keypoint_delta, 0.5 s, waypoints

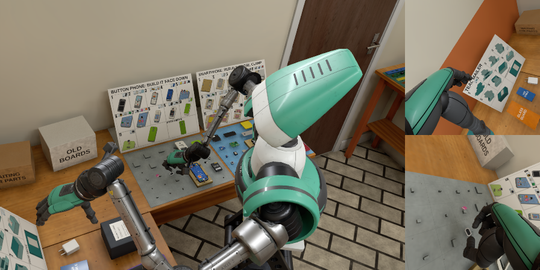R 7 1244 1202, 3 99 16, -94 -3 35, 9, tips 18 30 106, 18 64 108, 6 43 74, -10 40 66, -21 39 60. L -243 805 601, 0 100 0, 100 0 -9, 96, tips 15 12 123, 21 -106 124, 4 -106 125, -13 -107 122, -28 -104 102. Base. Camera 2098, 7 64 76, 99 -11 0

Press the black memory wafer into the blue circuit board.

R437505492529494507532494529t500500500i500500500m500500499l500500500 L500500500 B500500500
